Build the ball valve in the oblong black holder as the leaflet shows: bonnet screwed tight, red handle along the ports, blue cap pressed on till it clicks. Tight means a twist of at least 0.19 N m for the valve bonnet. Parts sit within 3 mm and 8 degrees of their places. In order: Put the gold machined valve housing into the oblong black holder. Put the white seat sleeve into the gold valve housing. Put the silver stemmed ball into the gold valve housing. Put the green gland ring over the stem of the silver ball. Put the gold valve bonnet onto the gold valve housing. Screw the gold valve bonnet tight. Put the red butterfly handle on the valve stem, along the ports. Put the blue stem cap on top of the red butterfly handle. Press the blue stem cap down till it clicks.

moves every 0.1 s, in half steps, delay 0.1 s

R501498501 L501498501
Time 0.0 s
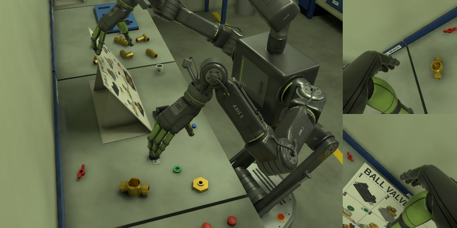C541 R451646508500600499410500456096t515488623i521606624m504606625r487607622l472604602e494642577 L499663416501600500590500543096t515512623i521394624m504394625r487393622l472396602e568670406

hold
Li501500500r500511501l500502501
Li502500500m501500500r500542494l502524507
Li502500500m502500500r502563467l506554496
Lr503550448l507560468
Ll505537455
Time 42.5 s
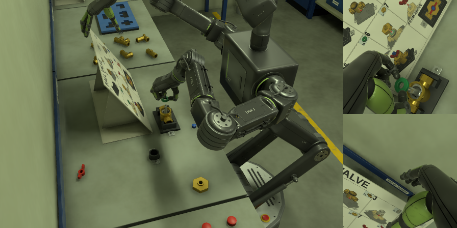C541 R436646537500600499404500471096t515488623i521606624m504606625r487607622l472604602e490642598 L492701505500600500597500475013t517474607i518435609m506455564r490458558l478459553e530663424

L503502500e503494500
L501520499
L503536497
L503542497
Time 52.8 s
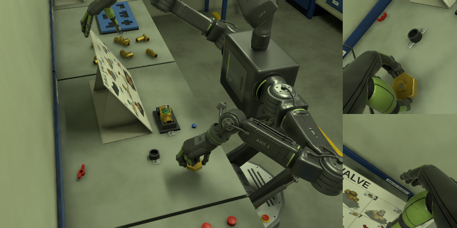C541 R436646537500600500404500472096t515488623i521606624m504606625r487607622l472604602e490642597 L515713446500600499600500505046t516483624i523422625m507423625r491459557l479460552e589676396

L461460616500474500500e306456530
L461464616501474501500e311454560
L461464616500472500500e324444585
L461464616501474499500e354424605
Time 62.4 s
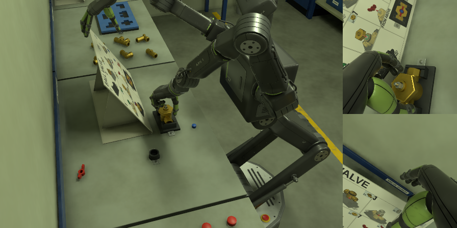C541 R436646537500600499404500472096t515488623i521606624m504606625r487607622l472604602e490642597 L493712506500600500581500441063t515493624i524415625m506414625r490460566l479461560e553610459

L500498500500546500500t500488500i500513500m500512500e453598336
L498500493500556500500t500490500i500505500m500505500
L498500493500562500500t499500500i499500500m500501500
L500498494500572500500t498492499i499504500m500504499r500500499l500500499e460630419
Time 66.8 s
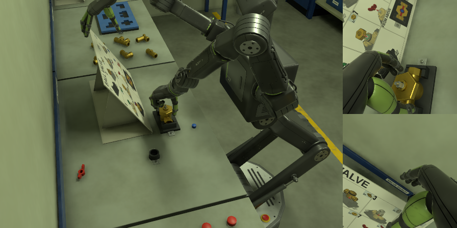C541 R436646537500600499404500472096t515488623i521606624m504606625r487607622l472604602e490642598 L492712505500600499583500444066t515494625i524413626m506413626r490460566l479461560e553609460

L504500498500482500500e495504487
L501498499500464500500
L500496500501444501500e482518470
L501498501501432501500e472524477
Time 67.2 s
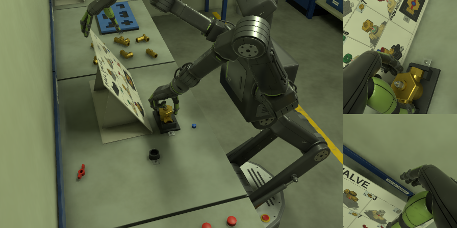C541 R436646537500600499404500471096t515488623i521606624m504606625r487607622l472604602e490642598 L493712505500600499595499468066t515494625i524413626m506413626r490460566l479461560e551611456

L500498500501418501500e457528496
L501498499500404500500e441536514
L501498499499396499500e427548523
L503500500499394499500t500499500m501502500e429548538
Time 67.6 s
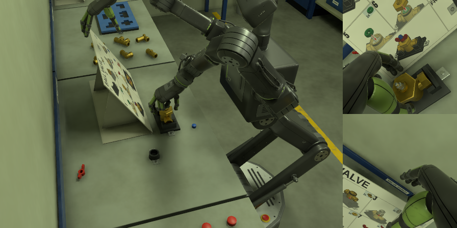C541 R436646537500600499404500472096t515488623i521606624m504606625r487607622l472604602e490642598 L492712506500600500593500537066t515494625i524413626m506413626r490460566l479461560e539619457

L504500501499422499500t500490500i500510500m501512500
L506500500499460499500
L504498498500484500500t500490500i500510500m500512500
Lt500501499i500501499m500501499
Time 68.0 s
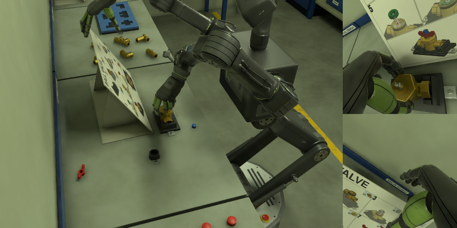C541 R436646537500600499404500472096t515488623i521606624m504606625r487607622l472604602e490642598 L493712506500600500572500569051t515487625i524421626m507423626r490460566l479461560e533622463

Lt500494499i499504499m499504498r500500499l500500499
Lt501485498i499507499m499507498r500500497l500500497
L501498499500502500500t501479497i499510499m500509498l501500497
L503498497500534500500m500508498r500500497
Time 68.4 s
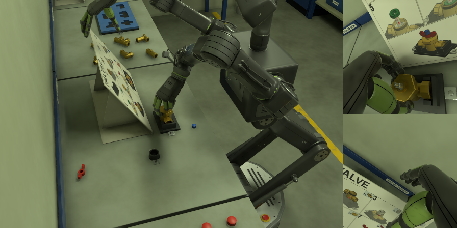C541 R436646537500600499404500472096t515488623i521606624m504606625r487607622l472604602e490642598 L493712506500600500572500569048t516487624i524422625m506424625r491460563l479461557e533622463

L503500497500580500500t501478497i499511499m500511498r499500497l501499498
L503500497500604500500t500479497l500500498
L504500498500612500500r500500497l500500498e528528390
L504500498500604500500i498511498l500500498
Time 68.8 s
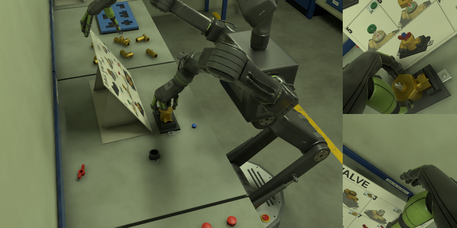C541 R436646537500600499404500471096t515488623i521606624m504606625r487607622l472604602e490642597 L493712506501600499600500506047t516486624i525423626m506425626r490460560l479460555e538626444

L504500498500592500500r500499497l500499498e528532417
L503500497501584501500e528520444
L503500497501574501500m500511497l500499498
L503500497500564500500
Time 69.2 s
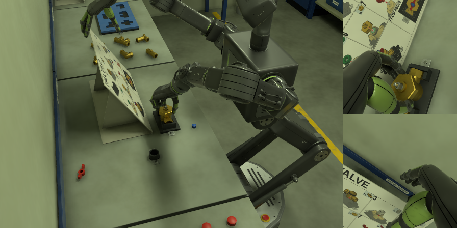C541 R436646537500600499404500472096t515488623i521606624m504606625r487607622l472604602e490642598 L492712506500600499584500445047t516486624i524423625m506425626r490459557l478459552e543631430

L503500497500562500500t499479496r500499499e492564449
L503500497501562499500e480604436
L501500496501566499500e471626446
L501500496500570500500t499479496r500499499l500499499e467630464
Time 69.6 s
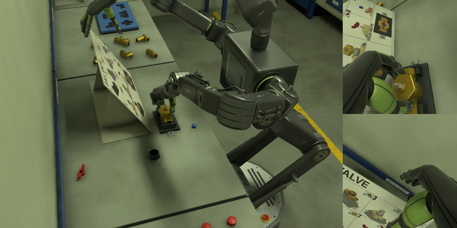C541 R436646537500600499404500472096t515488623i521606624m504606625r487607622l472604602e490642598 L492712506500600499549500413047t516486624i524423625m506424626r490458557l478459551e539650420

L500500497500578500500e459630492
L500500497500594497500e447618522
L501500496500606497500t498480497
L501500499500612500500
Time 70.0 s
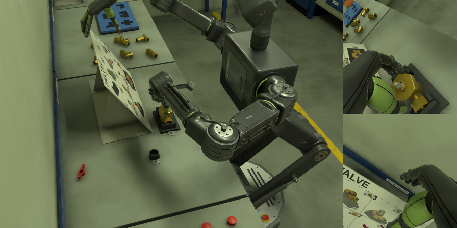C541 R436646537500600499404500472096t515488623i521606624m504606625r487607622l472604602e490642598 L492712505500600500483500401047t516485624i524422625m506424626r490457556l478458550e529673423

L501500499500614500500
L501500499501614499500e443498589
L501500499499614499500
L500500500497612500500e458464595
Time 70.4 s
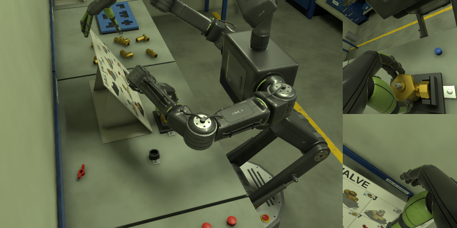C541 R436646537500600499404500471096t515488623i521606624m504606625r487607622l472604602e490642597 L492712506499600501415500448047t514485624i524423625m506424626r490457556l478458550e517675441

L501500501500612500500e472428589
L501500501500614500500e485414587
L501500501499598499500t500487498i499507499m501508498e494434571
L503498500499554499500t500497500i500502500m500502500
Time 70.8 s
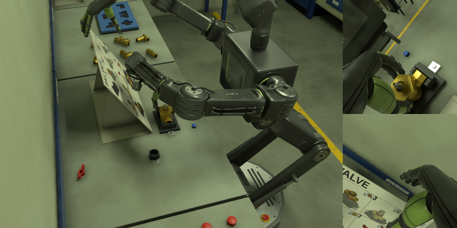C541 R436646537500600499404500471096t515488623i521606624m504606625r487607622l472604602e490642598 L492712506500600501403500525047t515486624i524423625m506424626r490457556l478458550e513660458

L503498500500512500500t500501500i500498500m500498500
L503500500499488501500t500503500i500496500m500496500
L503498500499468501500t500506500i500493500m500492500r500500501l500500501e504494490
L503498500500434500500t500508500i499490500m500490500r500500503l500502504
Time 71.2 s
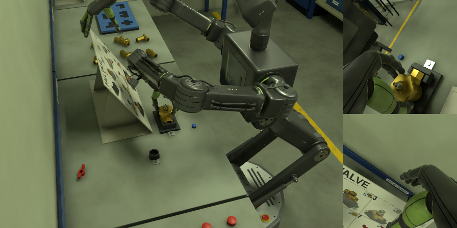C541 R436646537500600499404500472096t515488623i521606624m504606625r487607622l472604602e490642597 L492712506500600500402500520055t515489624i525418625m506419626r490457556l478458551e514659458

L504498498500406500500t500505500i499493500m500493500r500501504l501502506e517500440
L503498497500396500500i499498500r500502507l500501503
L503498497501392501500r500501504l501502503
L503498497503392500500t500499500r499499503l501501503
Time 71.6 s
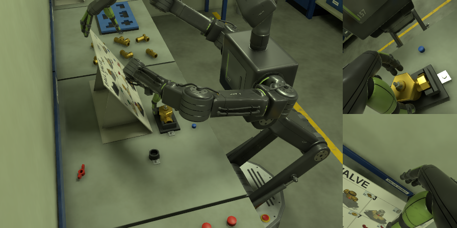C541 R436646537500600499404500472096t515488623i521606624m504606625r487607622l472604602e490642598 L492713506499600499415499447067t515494624i524412626m506412626r490459563l478460556e519659442

L503496497503392500500m501501500r500500502l501501503
L503496500501392501500r500500502
L503496500501392501500l500500502e563460438
L503498500501392501500r500501501l500500501
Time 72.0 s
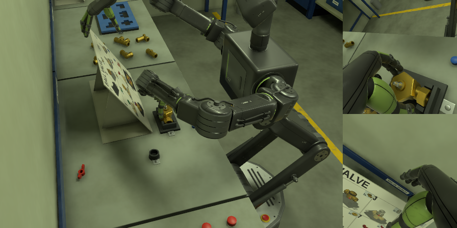C541 R436646537500600499404500471096t515488623i521606624m504606625r487607622l472604602e490642598 L492712505500600499480499402065t515493624i524413626m507413626r490459565l479461559e531654426

L503498500501394501500r500501501e563414485
L501496501501404501500
L503496503501412501500e549366570
L503498503500428500500
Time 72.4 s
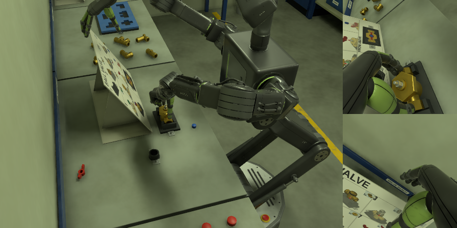C541 R436646537500600499404500472096t515488623i521606624m504606625r487607622l472604602e490642598 L492713505500600500552500415065t515493624i524413626m507413626r490460566l479461560e543631431

L503496500499448501500
L501498499499456501500
L501498499500462500500
L501496499500474500500e520466576
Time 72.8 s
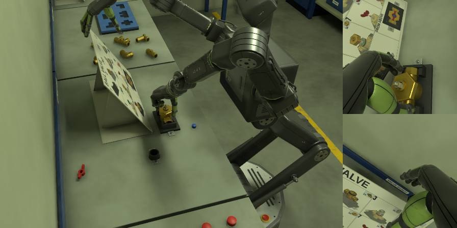C541 R436646537500600499404500472096t515488623i521606624m504606625r487607622l472604602e490642598 L492712505500600500579500438065t515493624i524413626m507413626r490460566l479461560e551611456

L501498499500488500500
hold
hold
hold
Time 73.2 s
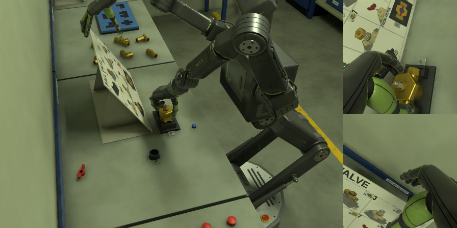C541 R436646537500600499404500471096t515488623i521606624m504606625r487607622l472604602e490642597 L492712505500600500582500443065t515493624i524413626m507413626r490460566l479461560e552609460

hold
L506498503500524500500t500490500i500510500m500511500e475546403
L504498504500546500500t500489500i500511500m500512500
L500498494501554501500t500489500i500511500m500512500
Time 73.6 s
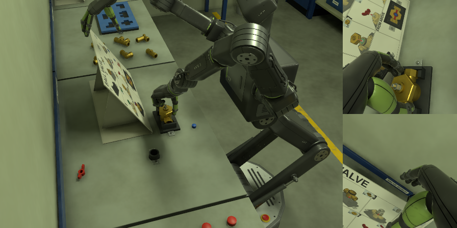C541 R436646538500600499404500472096t515488623i521606624m504606625r487607622l472604602e490642598 L493712507500600499571499429052t515488625i524421626m507421626r490460566l479461560e547620442

L500498494501558501500t500502500m500501500
L503498497500566500500t500501500i500501500m499503499e463622422
L506498500500574500500t500493499i500505499m499506498r500500499l500500499
L504500501500586500500t501484497i499509498m500510497r500500497l501500497
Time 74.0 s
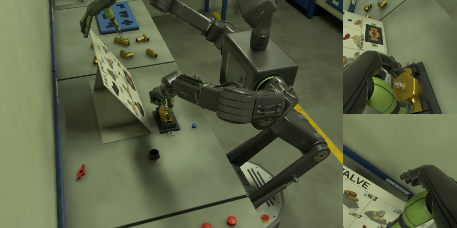C541 R436646537500600499404500472096t515488623i521606624m504606625r487607622l472604602e490642598 L492712506500600500529500404048t515486625i524422626m506423626r490460566l479461559e539646423

L504500498500598500500t501480497i499512498m500511497
L504498498500606500500r500500497l501499497e438564541
L504498498500608500500t501480497i499513498m500512497r500500497l501500497
L503500500500608500500l500500498e438530576
